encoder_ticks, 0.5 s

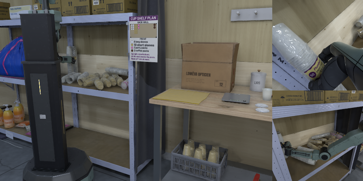R joints -25 46 52 -67 -58 150, 921 199 1025, 94 16 -31, 17 -99 0, 61, tips 19 17 149, 27 97 150, 5 97 150, -17 96 145. Torso joints 603. Base. Camera -1814 -900 1326, 97 11 -23, 11 -99 -1
1760,2575,2641,1280,1386,3751,61,19,17,149,27,97,150,5,97,150,-17,96,145,603,0,0,2048

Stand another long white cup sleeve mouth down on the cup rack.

1761,2578,2625,1278,1391,3765,46,20,58,138,27,74,146,5,84,148,-16,90,144,604,0,0,2048
